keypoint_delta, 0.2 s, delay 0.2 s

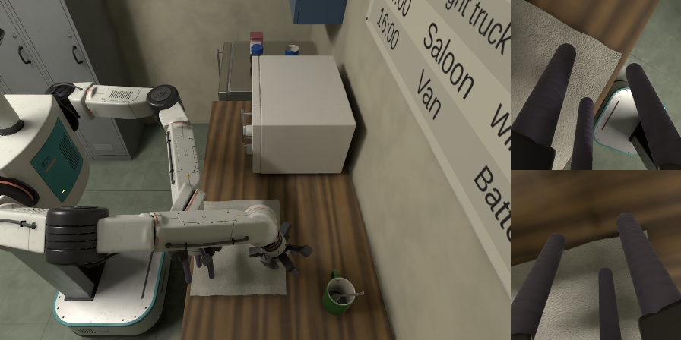R 102 907 415, 37 93 1, 47 -18 -86, 61. L -159 906 387, 5 92 -38, -74 -23 -64, 59. Camera 1842, 0 75 66, 100 0 0

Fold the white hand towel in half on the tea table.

R507500564481504505487508497 L494496554494521533481510561
